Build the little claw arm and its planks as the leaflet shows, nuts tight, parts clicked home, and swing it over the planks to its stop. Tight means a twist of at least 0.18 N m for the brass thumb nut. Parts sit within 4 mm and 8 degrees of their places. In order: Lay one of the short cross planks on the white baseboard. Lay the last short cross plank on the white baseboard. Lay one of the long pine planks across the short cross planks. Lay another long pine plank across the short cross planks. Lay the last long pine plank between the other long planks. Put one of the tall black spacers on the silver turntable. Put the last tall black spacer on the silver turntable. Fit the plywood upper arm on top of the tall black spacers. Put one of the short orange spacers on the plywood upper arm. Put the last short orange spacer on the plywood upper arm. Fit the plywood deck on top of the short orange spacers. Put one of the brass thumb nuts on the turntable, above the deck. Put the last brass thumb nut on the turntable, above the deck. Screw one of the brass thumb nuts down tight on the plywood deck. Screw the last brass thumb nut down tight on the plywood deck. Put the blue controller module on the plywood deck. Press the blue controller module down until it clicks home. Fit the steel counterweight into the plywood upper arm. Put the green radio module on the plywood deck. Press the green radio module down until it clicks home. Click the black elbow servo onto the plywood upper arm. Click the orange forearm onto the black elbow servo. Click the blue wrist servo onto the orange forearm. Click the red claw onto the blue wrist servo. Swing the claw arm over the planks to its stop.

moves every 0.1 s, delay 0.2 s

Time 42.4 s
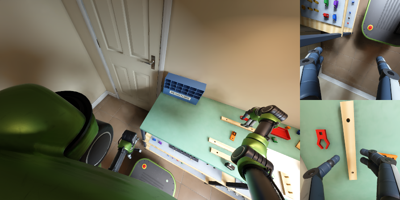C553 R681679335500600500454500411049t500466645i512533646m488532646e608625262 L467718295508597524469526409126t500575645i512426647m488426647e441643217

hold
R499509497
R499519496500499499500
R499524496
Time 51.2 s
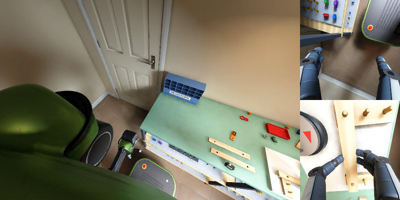C553 R721683239502600498454499411026t500477644i512521646m488521646e626625219 L467718296508597524469526409126t500575645i512426647m488426647e441643218

Rt500504499i500496499m500496499
Rt500499500i500501500m500501500
Rt500498500i500502500m500502500
Rt500497500i500503500m500503500
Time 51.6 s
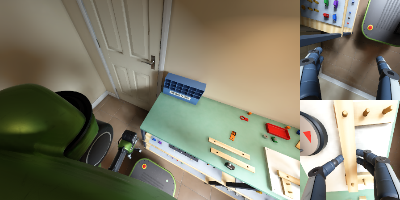C553 R721683239502600498454499411028t500476644i512522646m488522646e626625219 L467718296508597524469526409126t500575645i512426647m488426647e441643218

R499500500t500496500i500504500m500504500
Rt500495500i500507500m500506500
hold
Rt500498501
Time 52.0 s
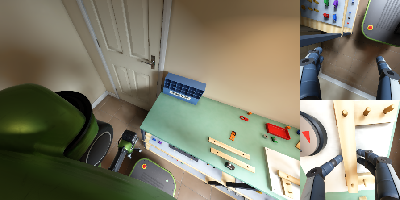C553 R721684239502600498454499411037t500472644i512526646m488526646e626625219 L467718296508597524469526409126t500575645i512426647m488426647e441643218

Ri500501500
R498496500t500499501
R495484501t500500501
R490471503
R475465510t500501500
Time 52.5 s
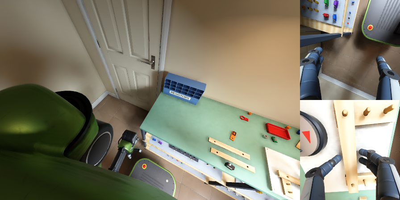C553 R721683239502600499454499411043t500469645i512530646m488529646e625626219 L467718296508597524469526409126t500575645i512426647m488426647e441643218

R458468516
R444478522500500501500
R438486525
R437494526
